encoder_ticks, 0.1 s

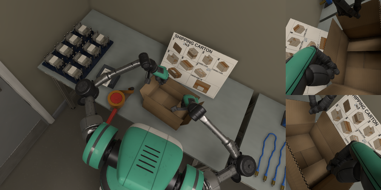R joints 84 46 -61 126 -117 89 -129, 450 -66 1031, 0 0 -100, 93 37 0, 0, tips 13 52 120, 22 48 125, 3 50 125, -12 51 121, -28 90 109. L joints 83 47 -58 98 93 -77 -17, 524 111 1031, 0 0 -100, -42 91 0, 0, tips 13 -58 118, 21 -50 124, 3 -48 124, -12 -48 120, -27 -52 109. Torso joints 231. Base. Camera -80 20 2122, 41 12 -91, 44 -90 8
3001,2567,1356,3486,713,3060,586,0,13,52,120,22,48,125,3,50,125,-12,51,121,-28,90,109,2991,2578,1393,3169,3107,1171,1856,0,13,-58,118,21,-50,124,3,-48,124,-12,-48,120,-27,-52,109,231,0,0,2048

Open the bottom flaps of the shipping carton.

3023,2520,1349,3500,711,3099,636,0,16,55,119,20,43,122,4,47,124,-12,50,121,-27,90,109,3016,2510,1373,3124,3080,1175,1880,0,18,-71,111,20,-38,119,4,-43,121,-12,-48,120,-27,-52,108,231,0,0,2048
